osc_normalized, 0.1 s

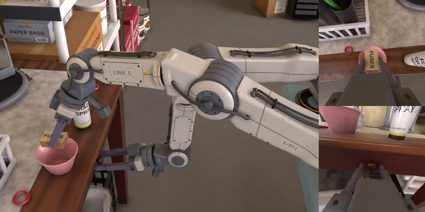R 889 -100 670, 97 0 -26, 0 -100 0, 46. L 962 1 855, 44 0 -90, -1 -100 0, 39. Camera 609 671 1502, 10 -78 -61, -99 -12 -1

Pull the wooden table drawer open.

[0.000, 0.000, 0.000, 0.000, 0.000, 0.000, 0.85, 0.000, 0.000, 0.000, 0.000, 0.000, 0.000, 0.28]
